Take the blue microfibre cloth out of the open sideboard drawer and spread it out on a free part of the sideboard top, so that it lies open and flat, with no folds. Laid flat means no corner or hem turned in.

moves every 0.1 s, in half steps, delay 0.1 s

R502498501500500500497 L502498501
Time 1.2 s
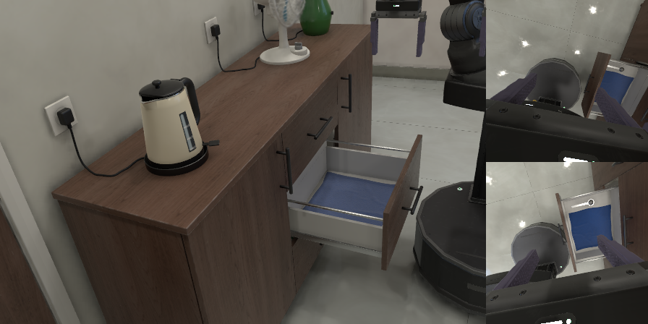C530 R594616574500600500412500548110e654535633 L647608524500600500412500548110e726535555

R499510502500504500500
R497530503500510500491
R490550503500516500500
R485568505500522500492
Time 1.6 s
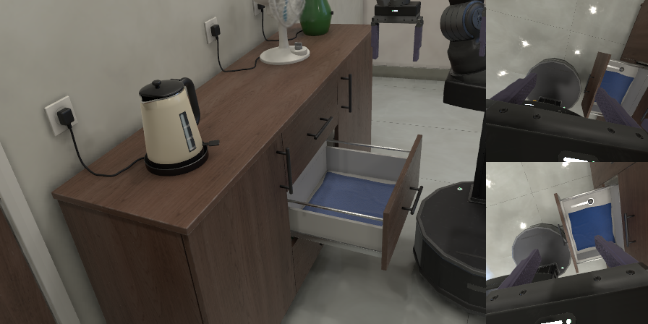C530 R593623574500600500416500554101e652535631 L647608524500600500412500548110e726535555

R482584506499528502500
R482596508499532502491
R480600507500534500500
R480602507501534498490
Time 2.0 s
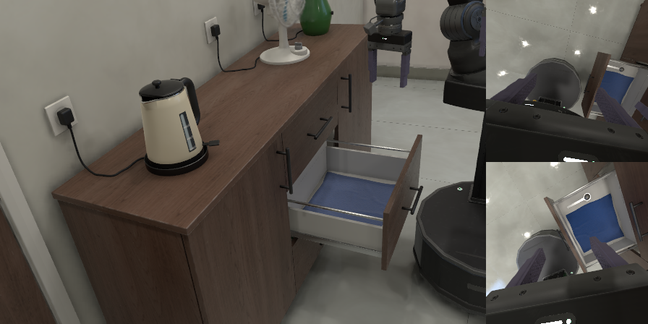C530 R588644575501600500431500572084e642535626 L647608524500600500412500548110e726535555

R480602507500534494500
R480602507501534492490
R482602508502534490500
R484602508502534490493
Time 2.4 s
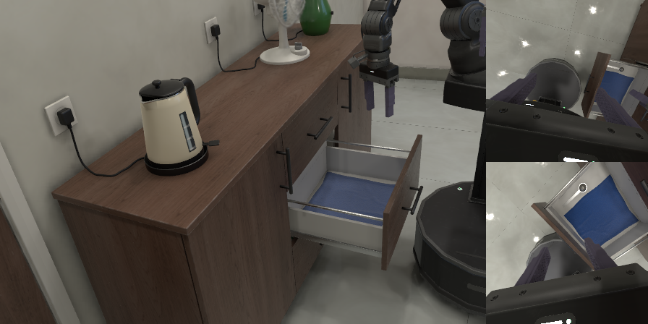C530 R584668577509600501452503588065e622541619 L647608524500600500412500548110e726535555

R484600507502532490500
R485600505502528490495
R488602504503522493500
R492604503503518493496e423574477
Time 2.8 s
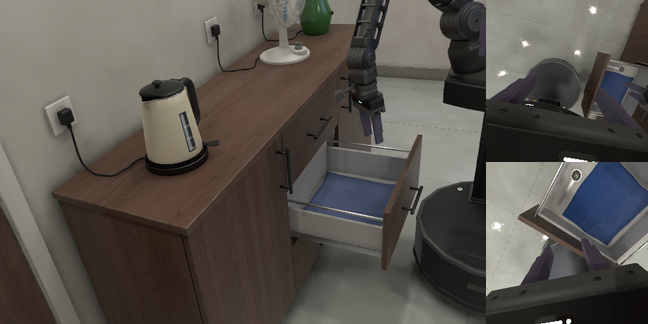C530 R580691578517598501472504596053e602554612 L647608524500600500412500548110e726535555

R495604502503516493500
R493602501503516493495
R493602501503514493500
R494602504503514493496
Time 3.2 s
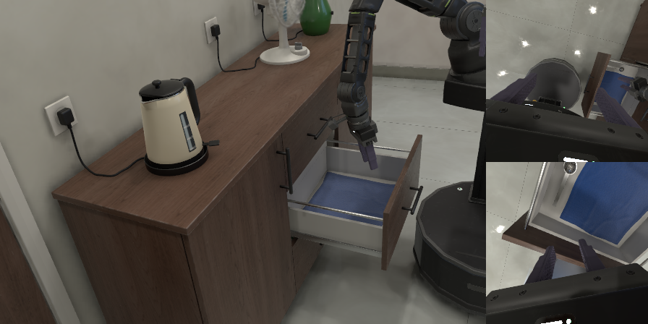C530 R579715579525597501484503599044e588573607 L647608524500600500412500548110e726535555

R495600502503514493500
R495598502503514493497
R495588502503514493500
R495572502502510494500
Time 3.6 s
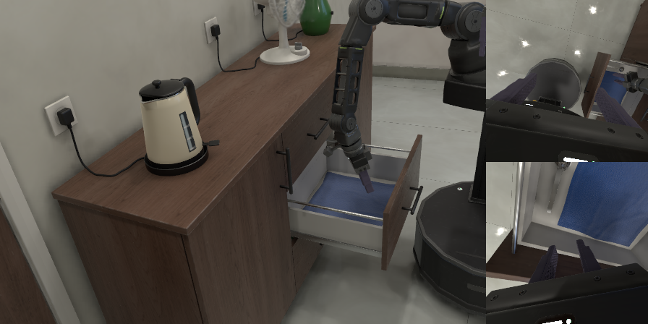C530 R577737579532595501496501600037e580595604 L647608524500600500412500548110e726535555

R497552501501508498500
R499534502500506500500
R499516502
R502504501500500500500
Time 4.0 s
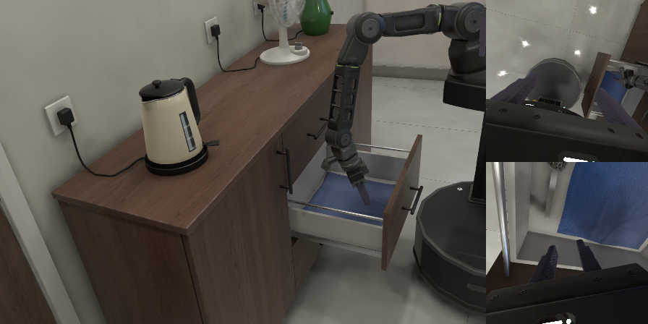C530 R577746579534594500500500600037e579604603 L647608524500600500412500548110e726535555

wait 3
R500498500
R500496500
hold
hold
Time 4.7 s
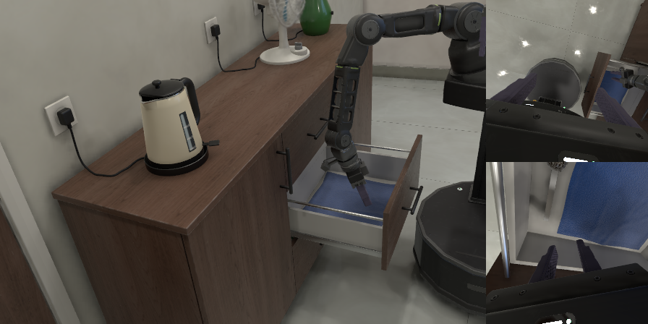C530 R577745579534594500500500600037e579604603 L647608524500600500412500548110e726535555

R502500501
R508514501
R514532502
R519546501
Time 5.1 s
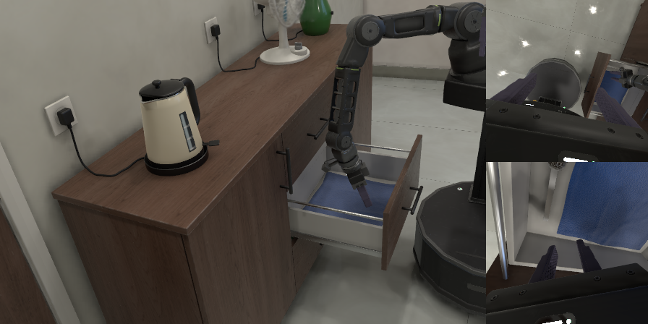C530 R578749579534594500500500600037e579607603 L647608524500600500412500548110e726535555

R522556500e501552498
R523560501
R523558503499502502500
R523556503
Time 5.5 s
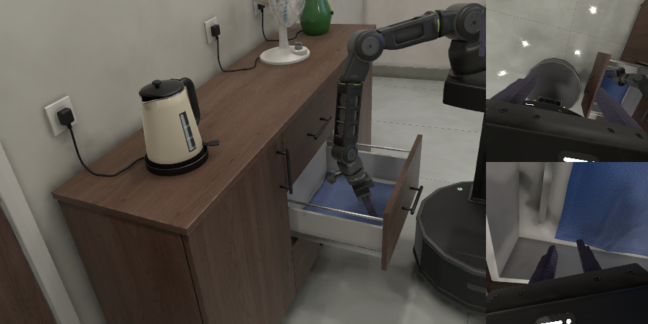C530 R583762580534594500500500600037e580619602 L647608524500600500412500548110e726535555

R521554502
R517540501
R511526500
R504512500
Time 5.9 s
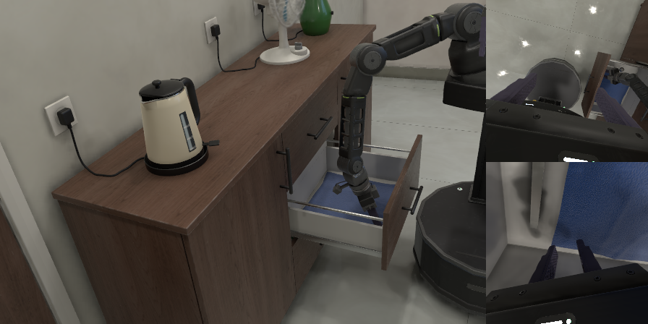C530 R586772580534594500501500600037e581628601 L647608524500600500412500548110e726535555

R504502502500500500500
hold
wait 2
R502502501
R503506499
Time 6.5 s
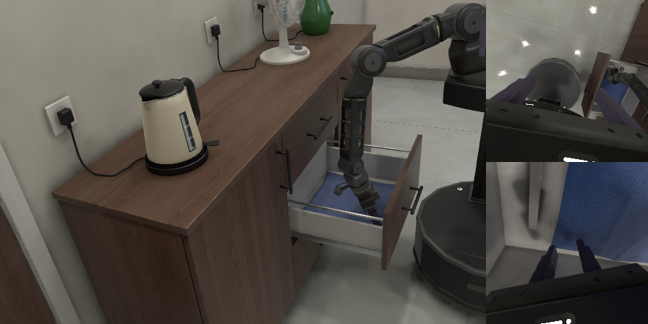C530 R587773580534594500501500600037e582629601 L647608524500600500412500548110e726535555

R504506500
R504506500
R504506502
R504506502
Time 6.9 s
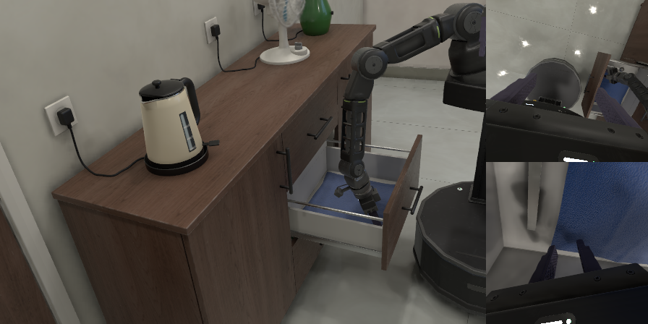C530 R587775580534594500501500600037e582631600 L647608524500600500412500548110e726535555

R504508500
R504508500
R504506502
R504506502
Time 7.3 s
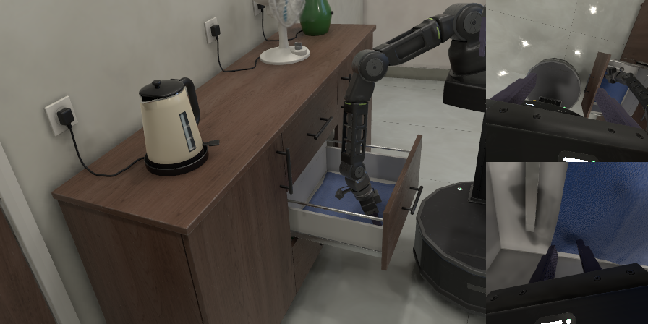C530 R588777580534594500501500600037e583632600 L647608524500600500412500548110e726535555

R504506500
R504506500
R504506500500500500497
R504508500
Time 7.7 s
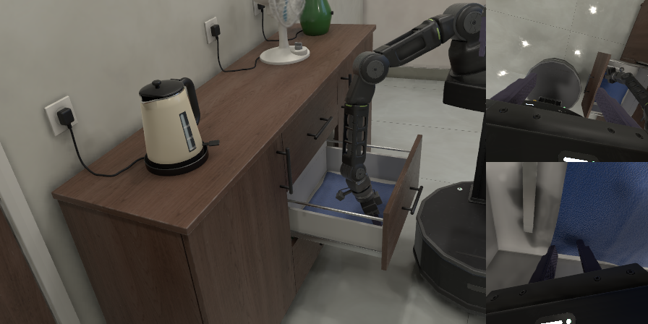C530 R589778580534594500501500600037e583634600 L647608524500600500412500548110e726535555

R500498500
hold
hold
hold
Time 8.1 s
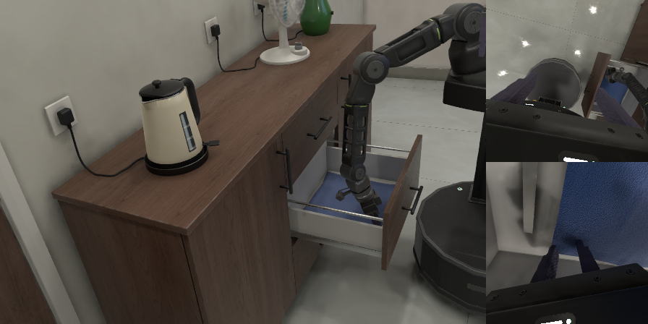C530 R588778580535594500500500600034e583634600 L647608524500600500412500548110e726535555

hold
hold
R502500501499500502490
hold
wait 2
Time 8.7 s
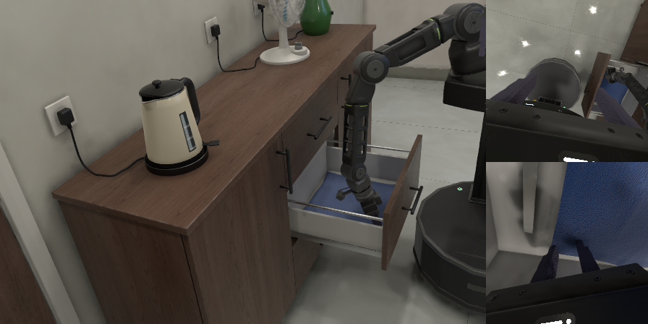C530 R588778580534594500501500600033e583634600 L647608524500600500412500548110e726535555

hold
R503498499500500500497
hold
hold
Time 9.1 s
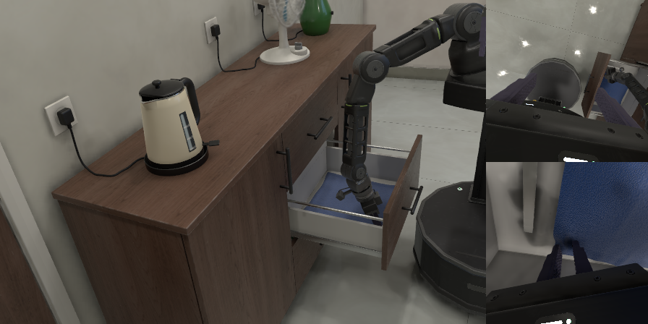C530 R589778580534594500501500600021e583633600 L647608524500600500412500548110e726535555

R502500501500500500490
hold
R500500500500500500497
hold
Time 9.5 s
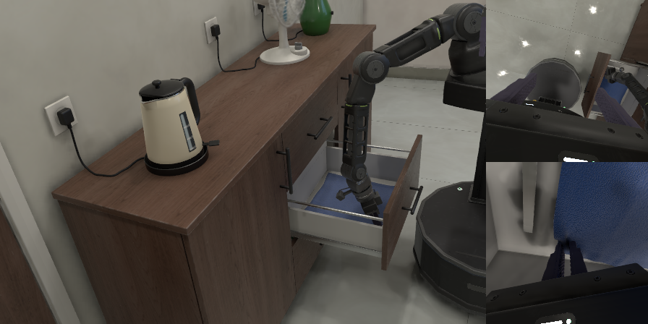C530 R589778580534594500501500600010e583634600 L647608524500600500412500548110e726535555

R502498501498500499495
R502498501498500499495
R500500500
hold
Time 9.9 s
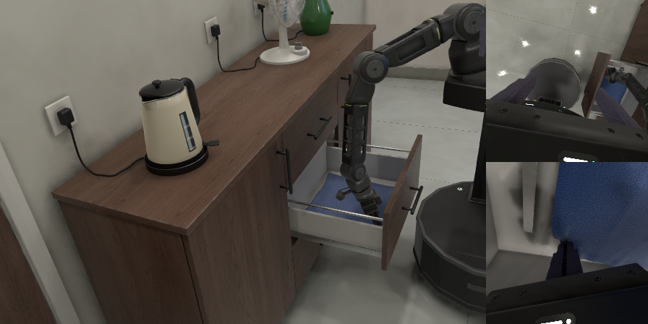C530 R589778580535594500500500600003e583634600 L647608524500600500412500548110e726535555

hold
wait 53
R502486512500500504500
R503468523500500506500
R503452536500500506500
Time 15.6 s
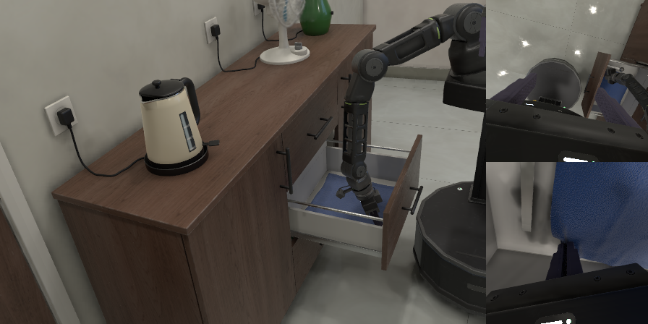C530 R589775582532595500501500600003e582629601 L647608524500600500412500548110e726535555

R501444544501500509500
R503442555501498509500
R505444562501498509500
R503452572500500511500
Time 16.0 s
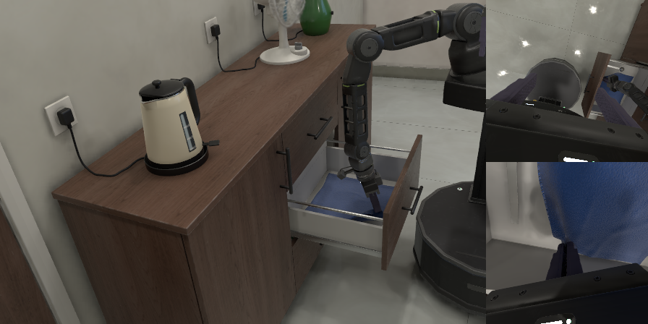C530 R589762594525597500500500600003e579613605 L647608524500600500412500548110e726535555

R501462581500500511500
R503468588502500512500
R502472590502500512500
R502472590499500513500
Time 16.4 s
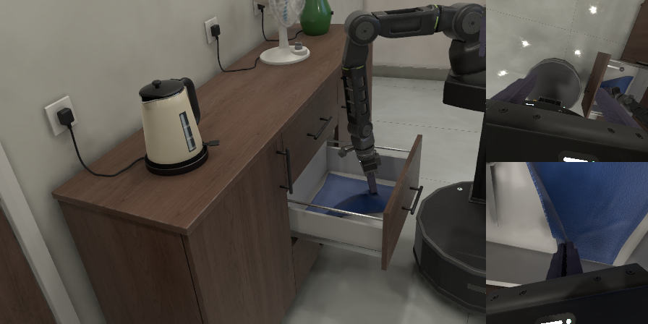C530 R589755613517599500500499600003e579603615 L647608524500600500412500548110e726535555

R501468587499500513500
R498454579500500511500
R497440566500502511500
R494422541501504507500
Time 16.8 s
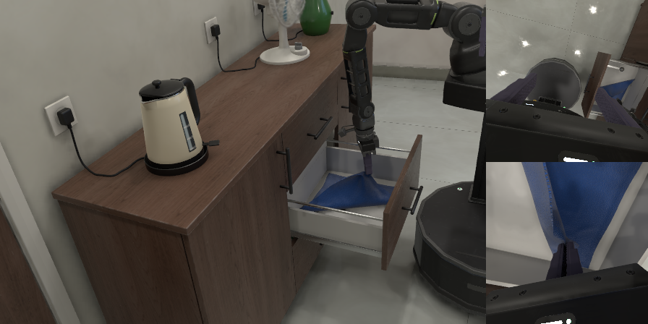C530 R589745631507600500501500600003e582593627 L647608524500600500412500548110e726535555

R491406518501506503500
R491400501500508500500
R491400490501508498500
R487400484499506497500
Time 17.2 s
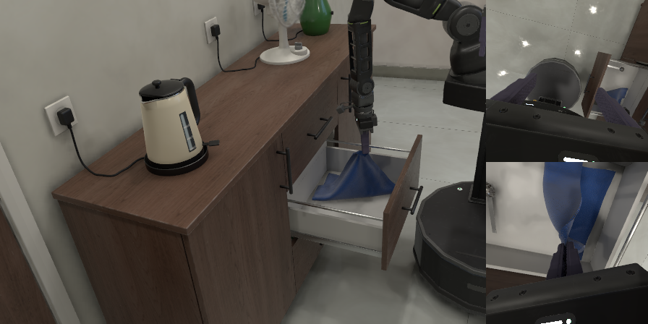C530 R587724632506600500506499600003e592571630 L647608524500600500412500548110e726535555

R485400479498506499500
R483404473500508500500
R479406467501508503500
R474408463502508505500
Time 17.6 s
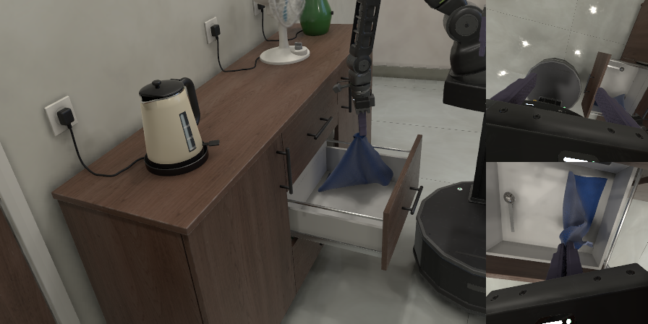C530 R582702627505600500511499599003e606554629 L647608524500600500412500548110e726535555

R472410458501510507500
R470412453501510507500
R469416450501510507500
R467416450501510507500
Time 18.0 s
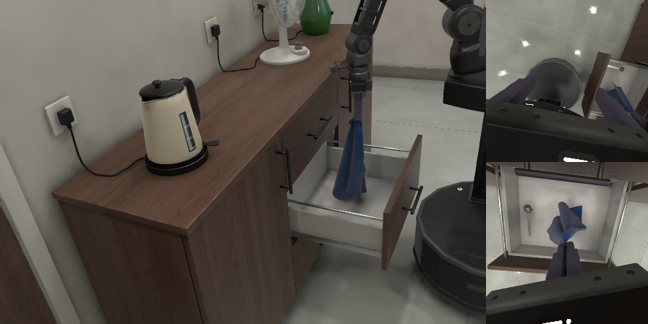C530 R575683617498600502518498598003e620543625 L647608524500600500412500548110e726535555

R467416450503510508500
R465418449503510508500
R461420452503512510500
R456432456502516512500
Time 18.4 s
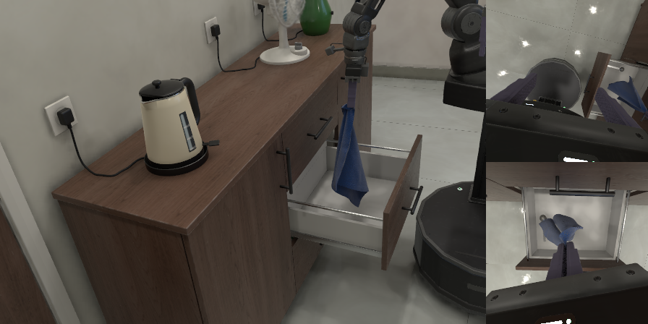C530 R567664606492600505527498596003e630538623 L647608524500600500412500548110e726535555

R448444457502520512500
R444458462501524513500
R443468466501526513500
R449476472501524513500
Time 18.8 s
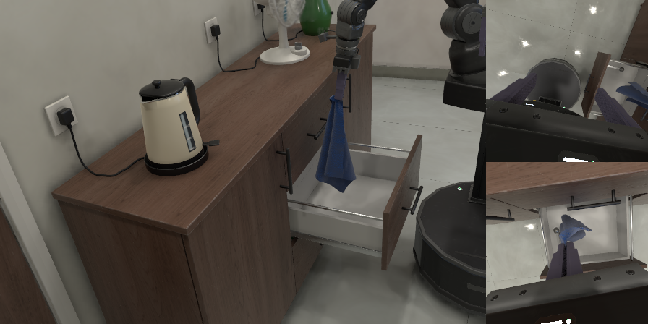C530 R554655597484598508544499590003e628539622 L647608524500600500412500548110e726535555

R457482478502520512500
R469486485501514509500
R480490490500508506500
R491494496500504504500
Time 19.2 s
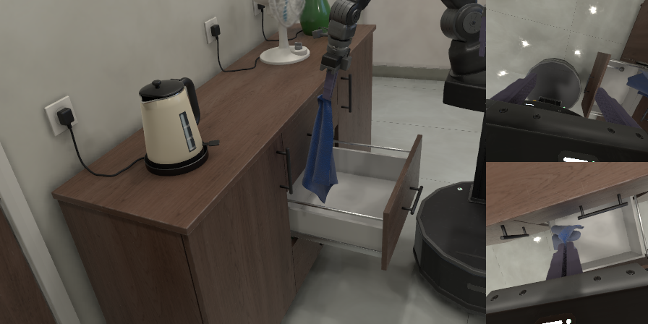C530 R547652594479597511554502584003e624540621 L647608524500600500412500548110e726535555

hold
R502498501
hold
hold
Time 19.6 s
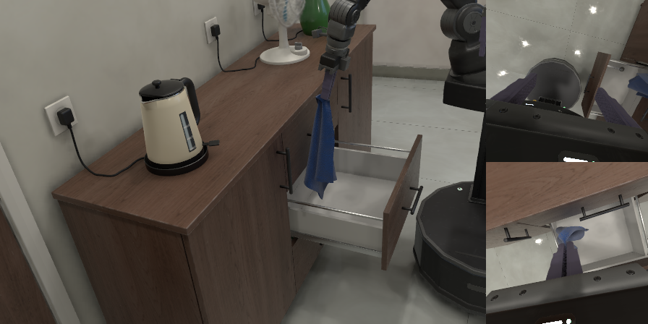C530 R546652593478597512554502584003e624541621 L647608524500600500412500548110e726535555

hold
R504498502
hold
R504498502
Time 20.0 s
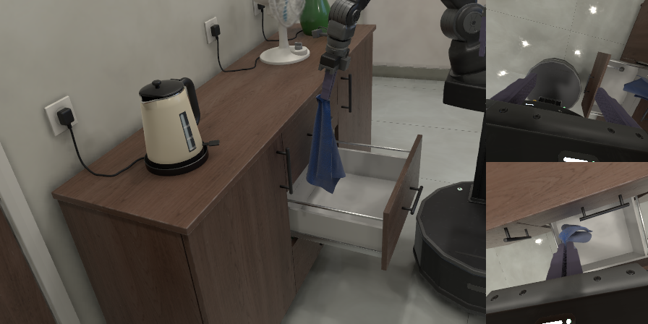C530 R546652594478597512554502584003e624540621 L647608524500600500412500548110e726535555

hold
hold
hold
hold
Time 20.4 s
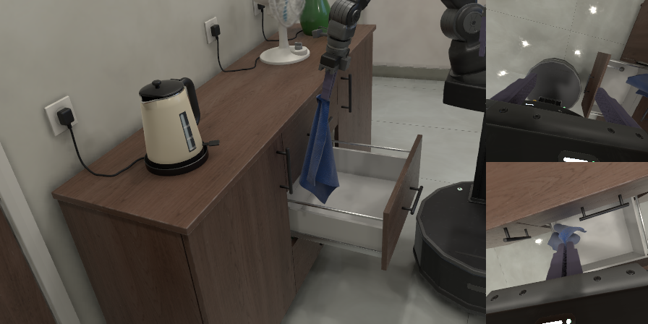C530 R546652594478597512554502584003e624540621 L647608524500600500412500548110e726535555

hold
R490498513499500502500
R479500530498500504500
R471504540496500505500
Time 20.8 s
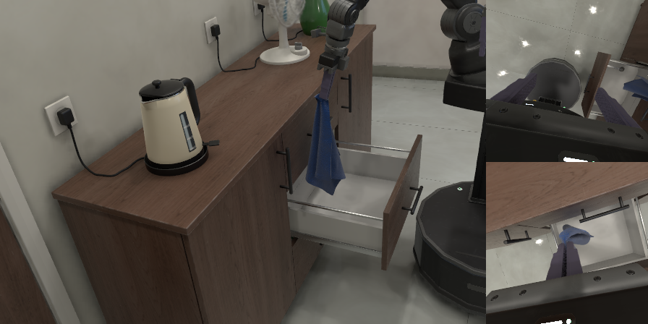C530 R544652597477597511554503584003e623541621 L647608524500600500412500548110e726535555

R466504545495500507500
R464502546497500507500
R464500546497500507500
R462500545497500507500
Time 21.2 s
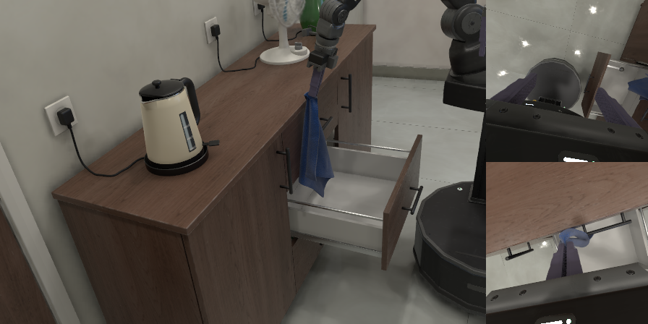C530 R536653607473596508554508584003e622542622 L647608524500600500412500548110e726535555

R460500544498500506500
R458502543500500506500
R454500544501500509500
R452500543501500509500e477516514
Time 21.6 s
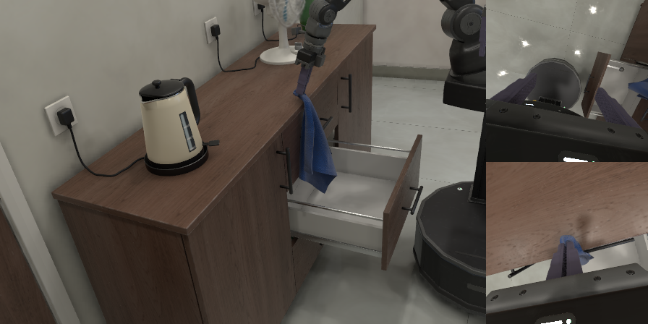C530 R526654616468595507553511584003e618544623 L647608524500600500412500548110e726535555

R452498543503500510500
R452498543503500510500
R451498540503500508500
R450498542503500508500
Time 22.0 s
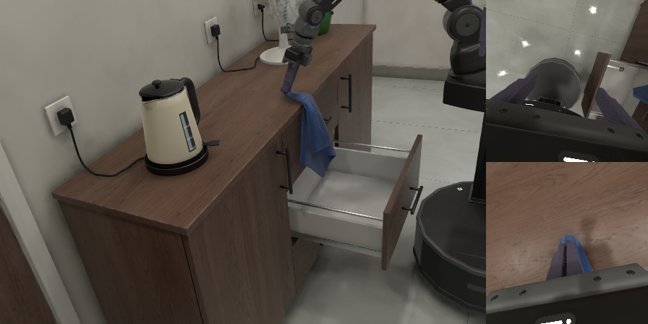C530 R514654626463593509552513584003e612548626 L647608524500600500412500548110e726535555

R452498543503500510500
R453496546503504510500
R454496548501506509500
R453496550501506509500
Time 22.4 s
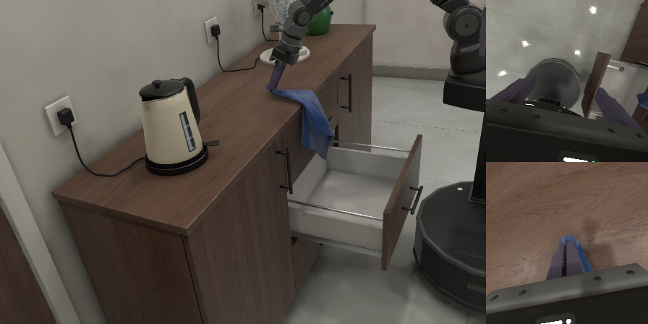C530 R503654636458590511553515583003e607553628 L647608524500600500412500548110e726535555

R455496553503506510500
R458496554503508510500
R461496558500508511500
R465496559500508511500
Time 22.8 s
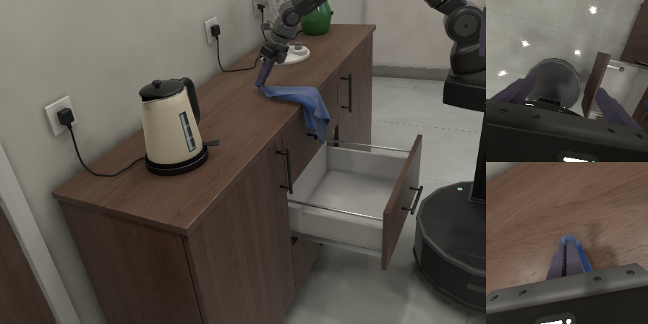C530 R493654648453587514557517580003e602559631 L647608524500600500412500548110e726535555

R470496561503508510500
R476496564504508510500
R480496565504508510500
R485496567503506510500
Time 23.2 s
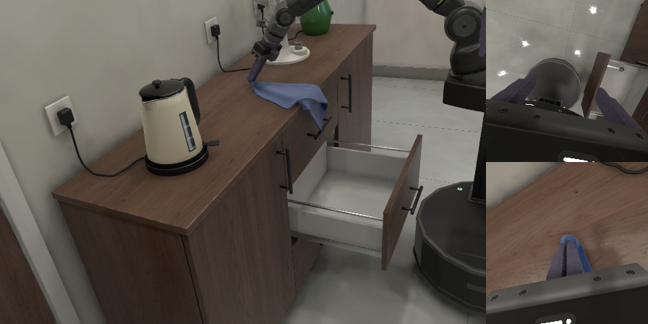C530 R487654662448583519560520577003e599563634 L647608524500600500412500548110e726535555

R489496569503506510500e497520529
R490494567503508508500
R492494562503508508500
R496496546
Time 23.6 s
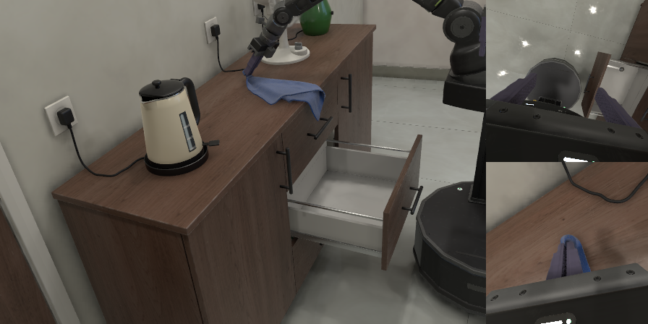C530 R484653677445580524563522574003e598567640 L647608524500600500412500548110e726535555

R498496532502504505500
R499498517
hold
hold
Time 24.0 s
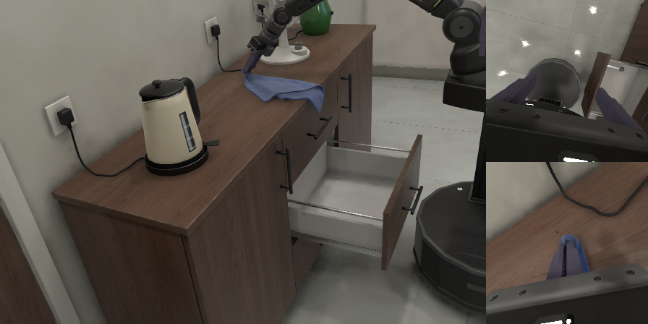C530 R484653681444579525564522573003e598568641 L647608524500600500412500548110e726535555

hold
hold
hold
R503496499
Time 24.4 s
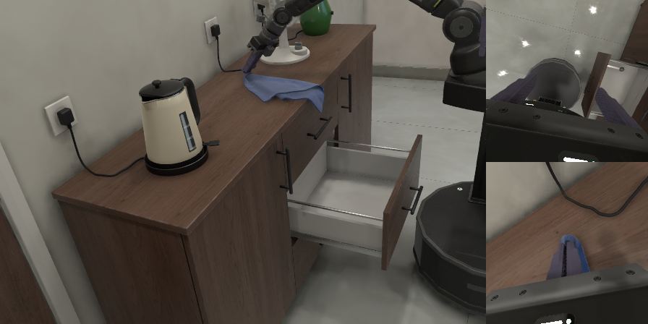C530 R484653681444579525564522573003e598568641 L647608524500600500412500548110e726535555

hold
hold
hold
hold
